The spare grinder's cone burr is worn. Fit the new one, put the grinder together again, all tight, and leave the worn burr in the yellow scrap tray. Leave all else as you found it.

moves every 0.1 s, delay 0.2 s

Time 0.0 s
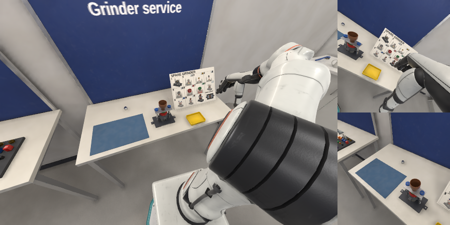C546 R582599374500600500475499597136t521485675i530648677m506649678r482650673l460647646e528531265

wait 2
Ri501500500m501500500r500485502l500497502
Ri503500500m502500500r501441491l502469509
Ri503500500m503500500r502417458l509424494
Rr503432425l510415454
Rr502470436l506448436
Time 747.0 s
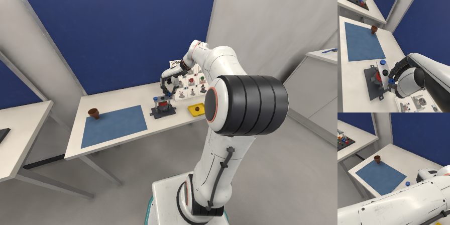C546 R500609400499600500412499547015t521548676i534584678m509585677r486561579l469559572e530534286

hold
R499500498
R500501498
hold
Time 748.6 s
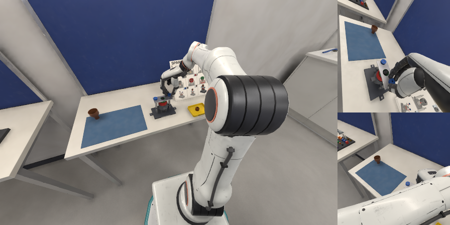C546 R500611400499600500412499547015t521548676i534584678m509586678r486561579l469559572e530534286

R499501498
R499500498
hold
hold
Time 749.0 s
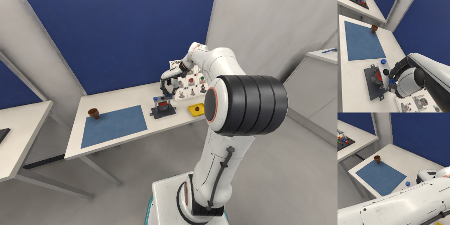C546 R500612400499600500412499547015t521547676i534583678m508585677r486561579l469559572e530534286

R499500498500505500500t505524493i497488496m500490496
R499500498500511500500t506525492m500489496
R499500498500517500500
R499500498500522500500
R498500498500523500500
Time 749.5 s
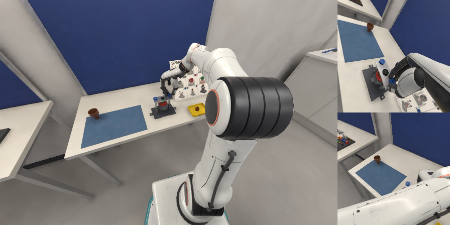C546 R500612400500600500416500554015t521548676i533583678m509585677r486561579l469559572e530533284

R498500498501522500500
R499500498501521500500
R499500498501519500500
R499500498500518500500
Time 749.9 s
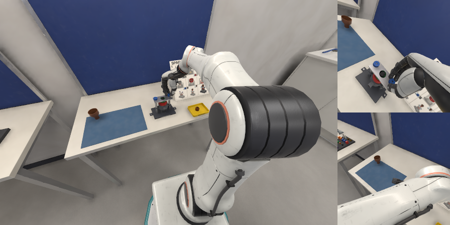C546 R500612400499600500440500580015t522548676i533583678m509585677r486561579l469559572e529532276

R498500498500517499500
R498500497500517499500
R498500497500516500500
R498500497500516500500
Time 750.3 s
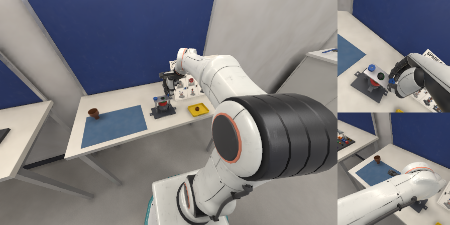C546 R500612400499600500464500593015t522548676i533584678m509585678r486561579l469559572e529532270

R498501498500516500500
R498501498500516499500t503523492i498486495m500488494
R498500498500516499500
R498500498500517500500
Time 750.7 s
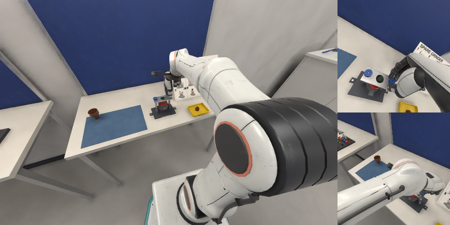C546 R500612400499600501487499599015t522548676i534584678m509585678r486561579l469559572e529532268

R498500499500519500500
R498500499500521499500
R498500499500522499500
R498500500499524500500
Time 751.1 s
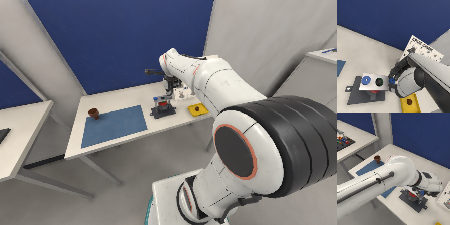C546 R499612400499600501514499599015t521549676i534583678m509586677r486561579l469559572e529532268

R498500500499525500500
R498500499499525499500
R499500499500526499500
R499500499500525500500
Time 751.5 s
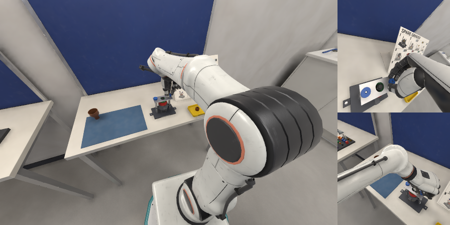C546 R499612400499600501548499587015t521549676i534583678m509586677r486561579l469559572e527532273

R499500500499525500500t505523492
R499500500498526500500
R498500500499526500500
R499500500499525500500
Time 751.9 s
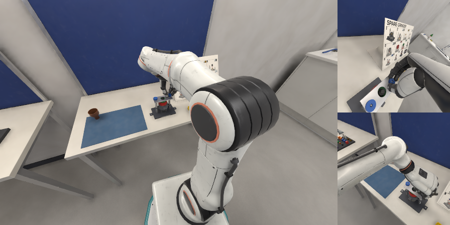C546 R500612401500600502578499563015t522549676i535583678m509586677r486561579l469559572e523533281

R499500500499525500500
R499500500499525500500
R499500500499526500500
R499500500499525500500
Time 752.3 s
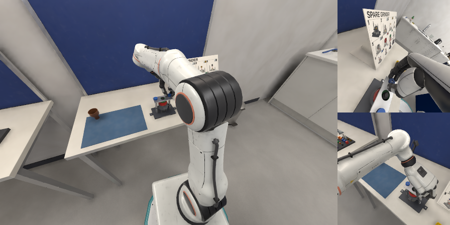C546 R500612401500600501594500534015t522549676i535584678m509586677r486561579l469559572e517536292

R499501500499525500500
R499501500499526500500
R499501500499525500500
R500501500499520500500
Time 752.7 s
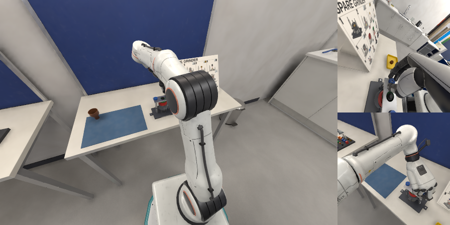C546 R500612401501600501600499497015t523549676i535584678m509586677r486561579l469559572e512541303

R500501500499514501500
R500501499499508501500
hold
hold
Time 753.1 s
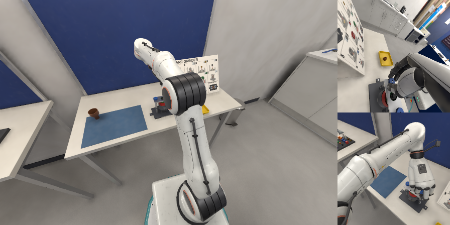C546 R500612401501600500594499466015t523549676i535584678m509586677r486561579l469559572e509547313

Rt502517495i497489497m499491497
Rt501506498i499496499m500497499
Rt500499500i500501500m500501500
Rt500499500
Rt500498500i500501500m500502500
Rt500498500i500502500m500502500
Rt500494500i500506499m500506500r500499502l500499502
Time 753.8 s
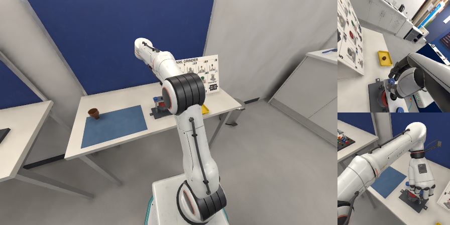C546 R500612401501600500594499465018t523547676i535586678m509587677r486561579l469559572e509548313

Rt499492500i499510499m500510500l501496504
Rm500507500r500497508l500499506
Ri499503500m500501500r500498505l500499504
Rr500496506l501499508
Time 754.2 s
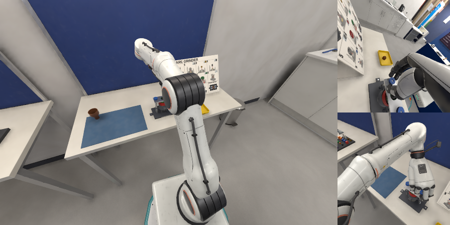C546 R500612401501600500594499465027t523543676i535590678m509592677r486561581l469558573e509548314

R501499499r500497505
R502499498500499500500l501499505
R502499498501494500500r500500503l500500502
R501499498501488500500r500501502
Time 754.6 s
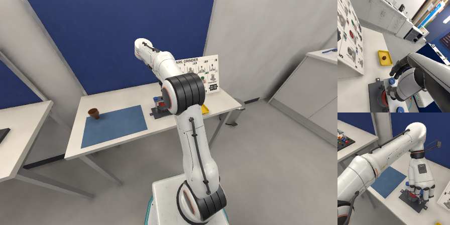C546 R500612401501600500594499465036t522538676i534595678m509595677r486556589l470555582e509547313

R500499498500482500500t499500500
R500499499500476500500r500501502
R500498499500473500500
R501498499501473500500
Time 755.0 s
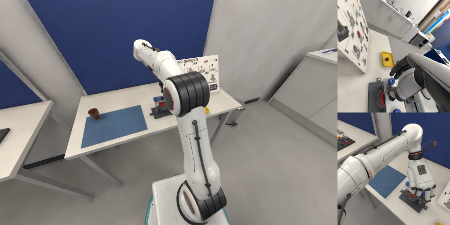C546 R500612401501600500597499477036t522538676i534595678m509595677r486556592l470555584e510544308

R501498499501473500500
R501498498501473501500
R500498498501474501500
R501498498501474500500
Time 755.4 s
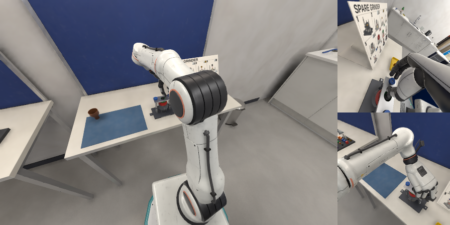C546 R500612401501600500599499516036t521538676i534595678m509595677r486557594l470555584e515538297

R501499499501473500500
R501499499501473501500
R501498499501474501500
R501498499502473501500
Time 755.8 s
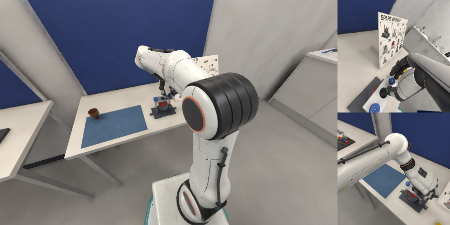C546 R500612401501600499581500558035t521538676i534595678m509595677r486557594l470555584e521534285

R500498499502473501500
R501498499501474500500
R501498499501474500500
R502499500501474501500
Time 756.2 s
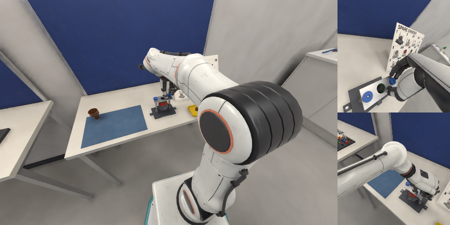C546 R499612400500600500551500586035t521538676i534595678m509595677r486557594l470555584e526532275

R502498500501477501500
R502498500501479501500
R501498499501480501500
R501498499500482501500
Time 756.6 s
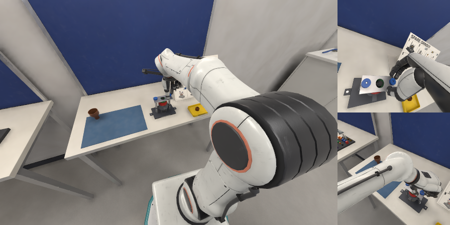C546 R499612400501600500516500599035t521538676i534595678m509595677r486557594l470555584e529532270

R502499499500483501500
R502500500500484501500
R501499500500484501500
R501499500500484501500
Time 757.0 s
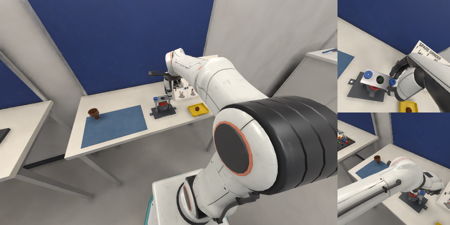C546 R499612400500600500490500600035t521538676i534595678m509595677r486557594l470555584e529532268

R501499500500483501500
R501500500500483501500
R501500500500483501500
R501500499500481501500
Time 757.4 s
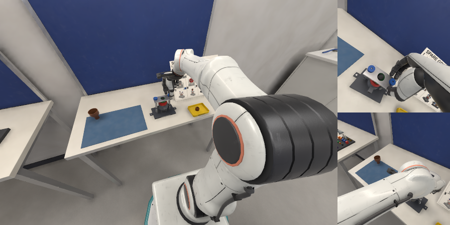C546 R499612400500600500462500593035t521538676i534595678m509595677r486557594l470555584e529532270

R500499499500480501500
R501499500500479501500
R501499500499478501500
R501500500499476500500
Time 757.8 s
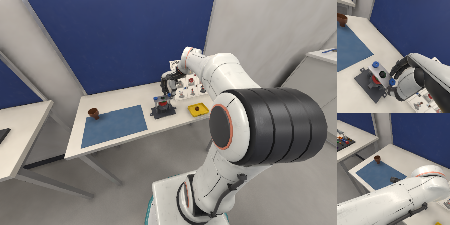C546 R499612400500600501441499581035t521538676i534595678m509595677r486557594l470555584e529532275

R501500499499475500500
R501500499499474501500
R500500499499473501500
R500500500498474500500
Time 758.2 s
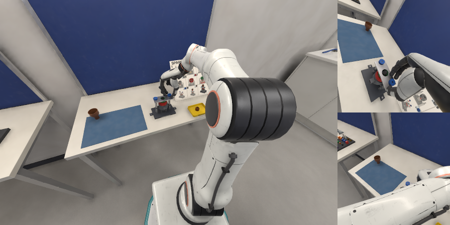C546 R500612400500600501414499552035t521538676i534595678m509595677r486557594l470555584e530534285

R501500500498474500500
R501500500498473500500
R501500499499473500500
R500500499499473500500
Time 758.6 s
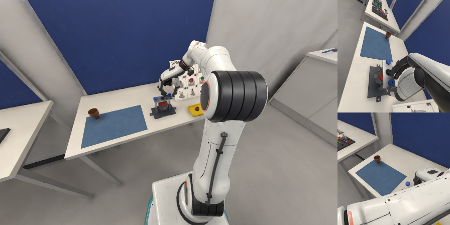C546 R500612400499600501402499519035t521538676i534595678m509595677r486557594l470555584e530537298

R501500499498473499500
R501500499498475499500
R500500499498479499500
R500500499498485499500
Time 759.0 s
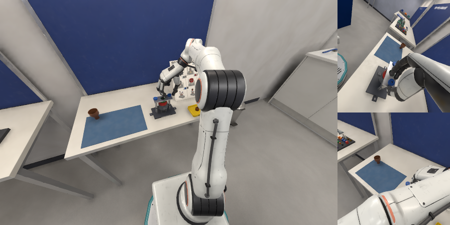C546 R500612400499600501404499473035t521538676i534595678m509595677r486557594l470555584e530543310

R500500499498492499500
hold
hold
hold
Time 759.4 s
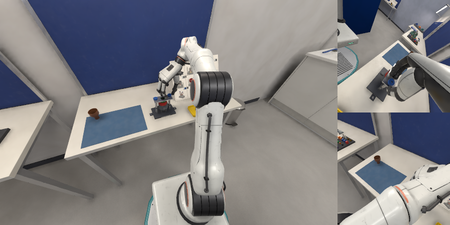C546 R500612400499600500413499451035t521538676i534595678m509595677r486557594l470555584e529547317

hold
Rt500504500i500497500m500496500
hold
Rt500504500i500496500m500496500
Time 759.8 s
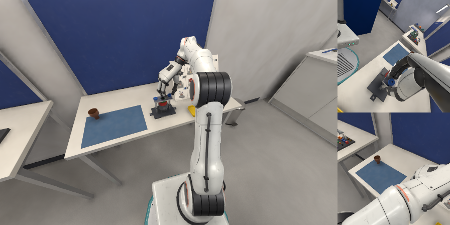C546 R500612400499600499413499451035t521538676i534595678m509595677r486557594l470555584e529548318

Rt500504500i500496500m500496500
Rt500499500m500496500
Ri500496500m500496500
Ri500496500m500496500
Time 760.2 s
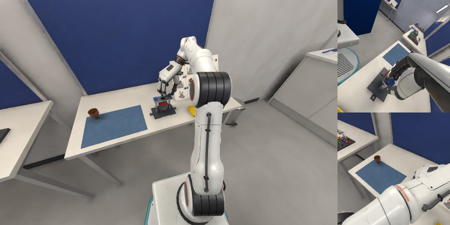C546 R500612400499600499413499451027t521542677i534591678m509590677r486557594l470555584e529548318

Ri500496500m500496500
Ri500496500m500496500
Ri500496500m500496500
Ri500496500m500499500
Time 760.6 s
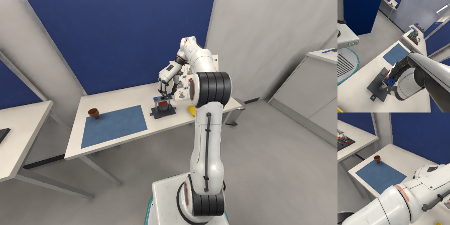C546 R500612400499600499413499451022t521541676i534585678m509584677r486557594l470555584e529548318

Ri500496500m500501500
Rt500502500i499500500m500499500
R501500499t501512497i499496498m499494498r500501498l501501498
R501500499500503500500t502520495i498492497m499491496r500500496l501501496
R501500499500509500500t502516496i499493498r500500496
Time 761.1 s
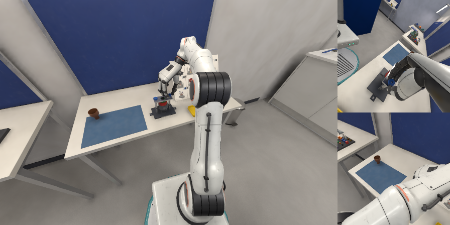C546 R500612400499600499413499451020t521541676i534582678m509583678r486557594l470555584e529548318

R501499499500515500500t502517495i498492497m500492496r500500496l501501496
R501499498501522500500t502520494i498490496m500491496r500500496l501501497
R501499498501526500500t503522493i498489496m500490496r499500496l500501497
R500499498501527500500t503525492i498488496m499488495r499501496l500500497
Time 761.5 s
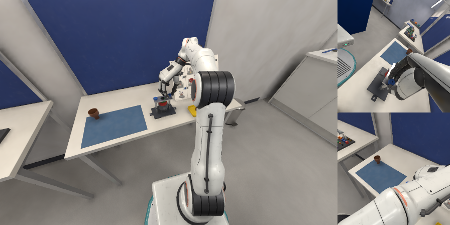C546 R500612400500600499407499462016t521544676i534582678m509581677r486557589l470556580e529546315

R500499498501527500500r500501496l500501497
R500499498501528501500r500501496l500501497
R500499498501527501500r500501497l500501497
R500499498502527500500
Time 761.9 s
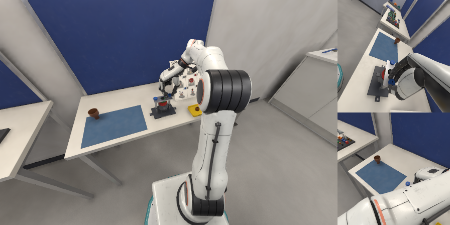C546 R500612400500600498400500501015t520544676i534581677m508581677r486557584l470558576e530539303

R500499498502527500500t505525492r499502498l500501498
R500499497501527500500
R500499497501527500500
R500499497501526500500t505524492r500502499
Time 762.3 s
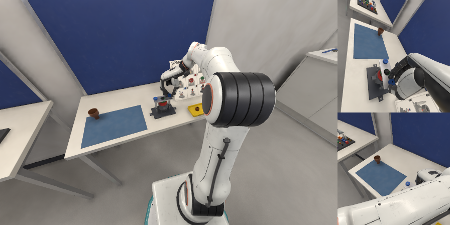C546 R500612400499600499408500540015t520545676i534581677m508581677r486559581l469559573e530535290

R499498497501524500500
R499499497501523499500
R499499497501522499500
R499499497501520500500
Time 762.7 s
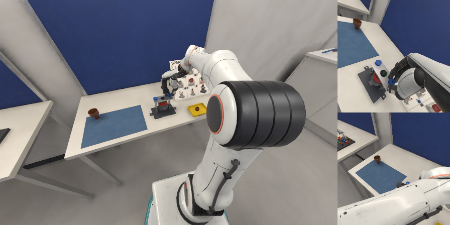C546 R500612400499600499427500569014t520545676i534581678m508581677r486560580l469559572e529533279

R499499497500519500500
R499499497500518499500
R499499497500517499500
R499499497500517500500
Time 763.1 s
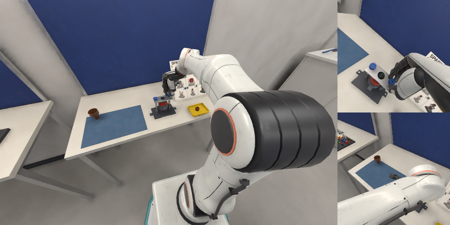C546 R500612401499600500456499590014t520545675i534581678m508581677r486561579l469559572e529532272

R499499498500516500500i497487495
R499499498500516499500
R498499497500517499500
R498499497500518499500
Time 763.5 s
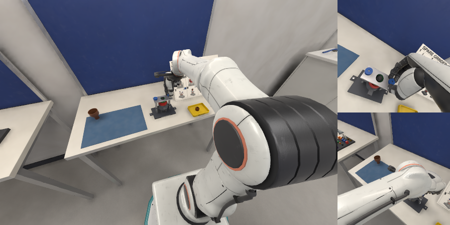C546 R500612401499600500479499598014t520545675i534582678m508581677r486561579l469559572e529532268

R498499498500519500500
R498499498500520500500
R498500498499522499500
R498500498499524499500
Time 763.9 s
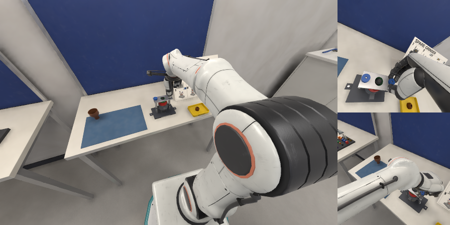C546 R500612401499600501506499600014t520546675i534582678m508581678r486561579l469559572e529532268

R498499498499525500500
R498499498499527500500
R498499499499527499500t505522493i497485494
R497499499499527499500
